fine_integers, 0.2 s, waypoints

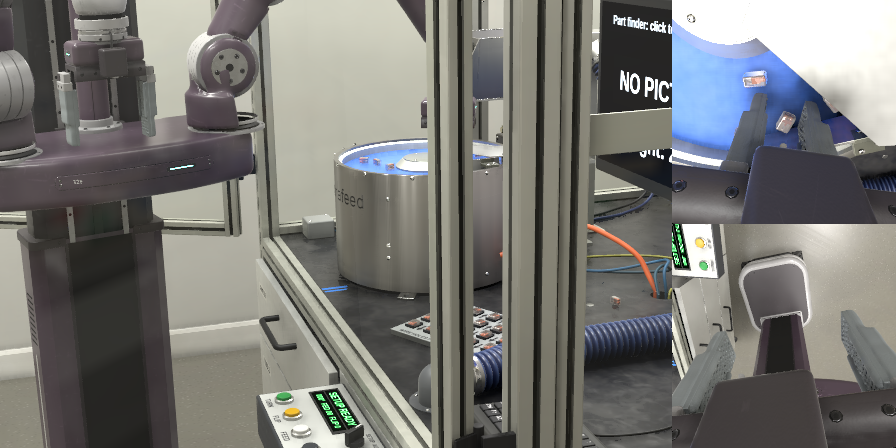R 337 -93 402, 0 0 -100, 0 -100 0, 94. L 137 590 225, 0 0 -100, 64 77 0, 30. Base. Camera 1789 -535 673, -85 46 -27, 48 88 -4
33653,-9282,40222,31405,3,-14,9400,13657,58984,22499,-10590,-29534,32,2993,0,0,0

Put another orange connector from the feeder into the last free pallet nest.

33660,-9289,40218,31414,2,-10,9400,13700,58886,22112,-10592,-29538,21,2993,2,3,-5
